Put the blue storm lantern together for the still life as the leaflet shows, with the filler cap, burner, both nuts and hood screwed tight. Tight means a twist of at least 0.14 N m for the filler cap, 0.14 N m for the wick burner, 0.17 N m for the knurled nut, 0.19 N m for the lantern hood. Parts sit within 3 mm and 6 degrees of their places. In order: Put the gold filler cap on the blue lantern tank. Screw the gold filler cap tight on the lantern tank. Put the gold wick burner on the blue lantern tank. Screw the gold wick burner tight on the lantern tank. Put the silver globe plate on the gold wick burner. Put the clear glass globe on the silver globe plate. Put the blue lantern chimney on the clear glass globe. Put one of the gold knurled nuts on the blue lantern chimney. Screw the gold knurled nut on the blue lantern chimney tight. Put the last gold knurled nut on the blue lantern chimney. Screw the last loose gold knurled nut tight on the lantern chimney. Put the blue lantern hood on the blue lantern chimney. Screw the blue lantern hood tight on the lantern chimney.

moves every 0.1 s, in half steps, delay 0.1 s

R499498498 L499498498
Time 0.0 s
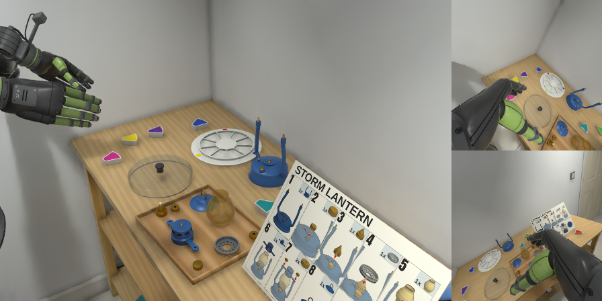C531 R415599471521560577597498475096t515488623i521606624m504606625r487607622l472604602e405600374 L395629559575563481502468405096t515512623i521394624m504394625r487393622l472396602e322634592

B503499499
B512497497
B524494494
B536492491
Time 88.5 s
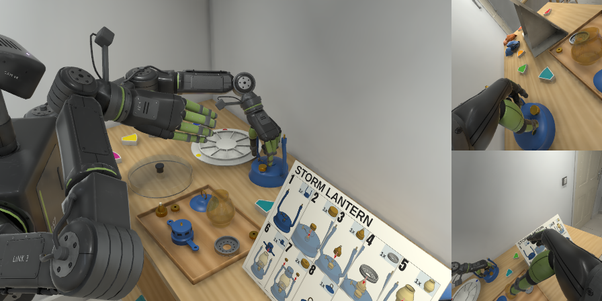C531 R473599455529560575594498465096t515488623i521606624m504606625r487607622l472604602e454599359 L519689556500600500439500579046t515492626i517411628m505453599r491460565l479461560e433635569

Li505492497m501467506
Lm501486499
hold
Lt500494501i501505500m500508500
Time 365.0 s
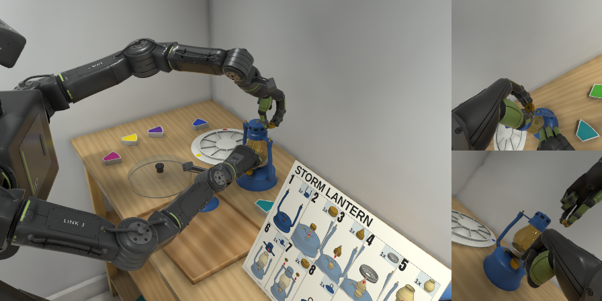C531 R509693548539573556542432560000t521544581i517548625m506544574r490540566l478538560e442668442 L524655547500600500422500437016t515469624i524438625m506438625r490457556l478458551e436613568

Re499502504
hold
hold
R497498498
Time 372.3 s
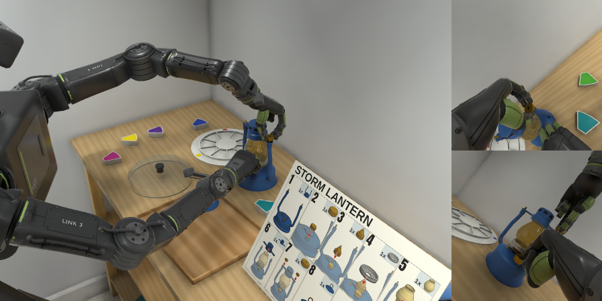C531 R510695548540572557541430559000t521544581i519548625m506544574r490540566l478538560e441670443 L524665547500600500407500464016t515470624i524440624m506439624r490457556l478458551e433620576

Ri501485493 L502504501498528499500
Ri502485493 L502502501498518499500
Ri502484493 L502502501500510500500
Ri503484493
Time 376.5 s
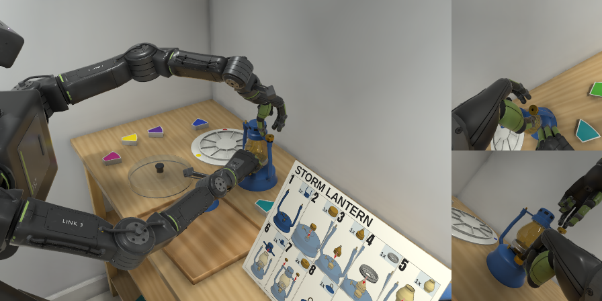C531 R509695549539572557541430559000t521544581i517548624m506544574r490540566l478538560e441670443 L524660547500600500422500437040t515484626i523420627m505438620r490460566l478461560e436617568

Lt500524497i494479496m501511463
Li496488497m501502481
Ri503484493 Lm500502493
Li499499500m500501495
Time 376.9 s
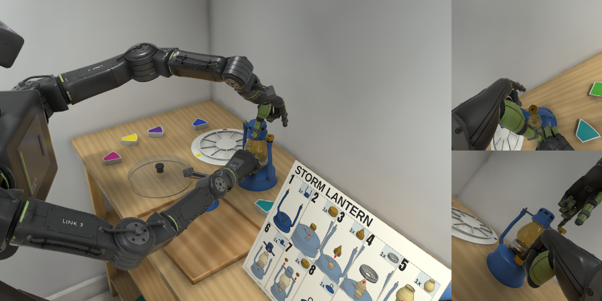C531 R509695549539572557541430559000t521544581i517548624m506544574r490540566l478538560e441670443 L524660547500600500422500437071t515511623i516394624m506456579r490460566l478461560e436617568

Lt500499501i499502501
Ri503485493 Lt500489501i499511501
Lt500488501
Ri503484493 Lt500487501i500513500
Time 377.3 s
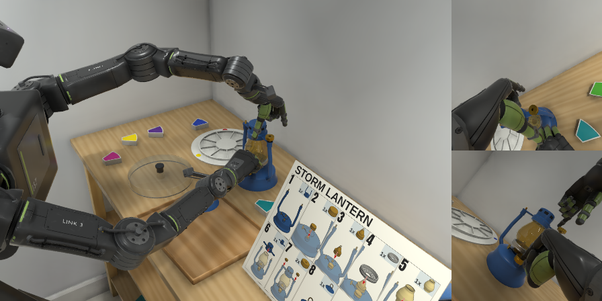C531 R509695549539572557541430559000t521544581i517548625m506544574r490540566l478538560e441670443 L524660547500600500422500437063t515507624i515402625m506457574r490460566l478461560e436617568

Li500512500
Li500513500
Ri503484493 Lt500497498i500513500
Lt500491499i500512500
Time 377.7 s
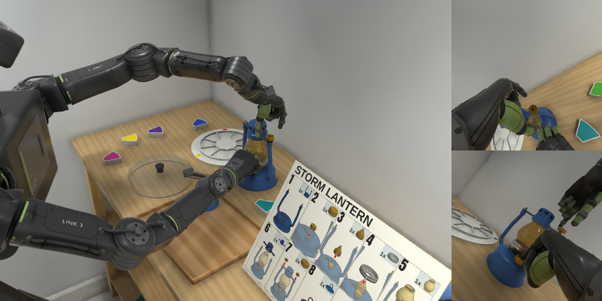C531 R509695549539572557541430559000t521544581i517548625m506544574r490540566l478538560e441670443 L524660547500600500422500437045t515496625i515416625m506457574r490460566l478461560e436617568

Ri503485493 Lt500489500i500505500
Lt500489500i500505500
Lt500490500
Lt500499500i500504500
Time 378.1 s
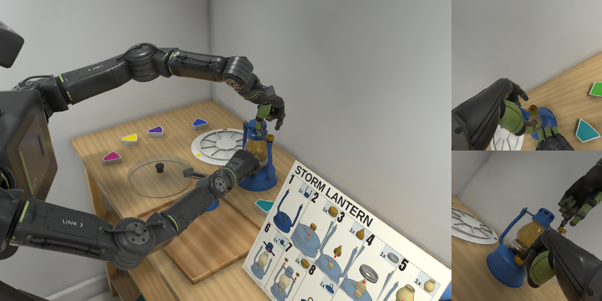C531 R509695549539572557541430559000t521544581i517548625m506544574r490540566l478538560e441670443 L524660547500600500422500437029t515486624i515426625m506457574r490460566l478461560e436617568

Ri504483492 Lt500501500i500501500
Lt500498500i500503500
Ri504482492 Lt501487498i501511498m500500498r500500498l501500498
Lt501495500i499500500m500500501r500500501l501500500
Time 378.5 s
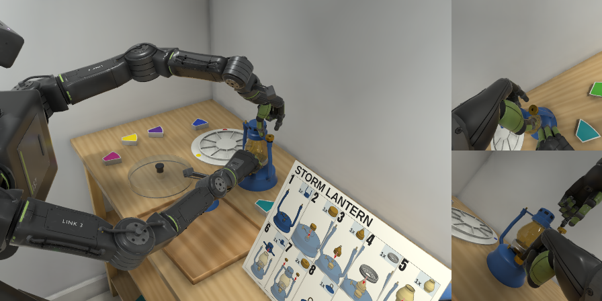C531 R509695549539572557541430559000t521544581i517548625m506544574r490540566l478538560e441670443 L524660547500600500422500437023t515481624i515430625m506457574r490460566l478461560e436617568

Lt500499500i499497500m500500501r500500501
Ri504483492 L500508500r500500501l500500501
L500518497
L500524497e500502500
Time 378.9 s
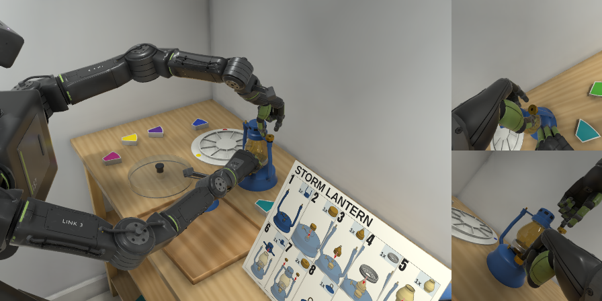C531 R509695549539572557541430559000t521544581i517548625m506544574r490540566l478538560e441670443 L524662547500600500422500437019t515477624i515429625m506457574r490460566l479461560e437617568

L500522500e503506500
L500512500e503508500
Le500502500
L500500500
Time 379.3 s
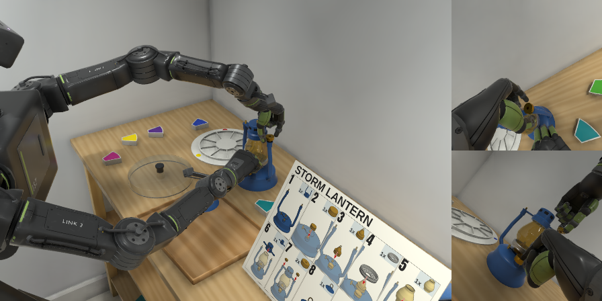C531 R509695549539572557541430559000t521544581i517548625m506544574r490540566l478538560e441670443 L524665547500600500422500437020t515477624i515429625m506457574r490460566l479461560e437619569

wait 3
Lt500495500i500504500
hold
Li500504500
Lt500496500i500504500
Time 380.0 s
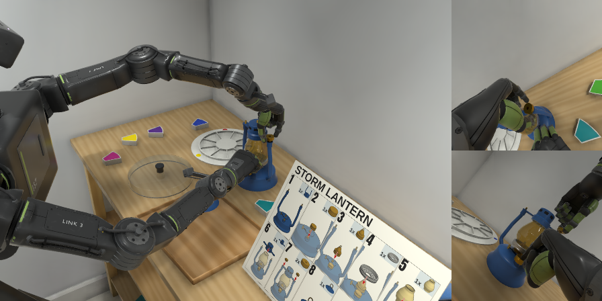C531 R509695549539572557541430559000t521544581i517548625m506544574r490540566l478538560e441670443 L524665547500600500422500437015t515474624i515432625m506457574r490460566l479461560e437618569

Li500504500
Lt500497500i500504500
Lt500499500i500501500
Lt500495499i501505499m500500499r500500499l500500499
Lt501491497i502509497m500500497r500500497l501500497
Li501510497
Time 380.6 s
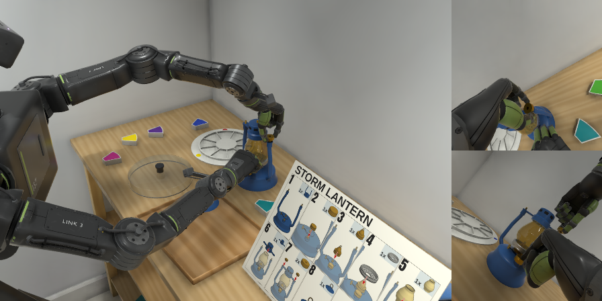C531 R509695549539572557541430559000t521544581i517548625m506544574r490540566l478538560e441670443 L524665547500600500422500437010t515471624i515435625m506457574r490460566l479461559e437618569

Lt500490497i501510497m500500497r500500497l501499497
Lm500500497r500500497l501500497
Lm500500497r500500497
Lm500500497r500500497l500500498
Lt501493499i501507499m500500497r500500497l500500498
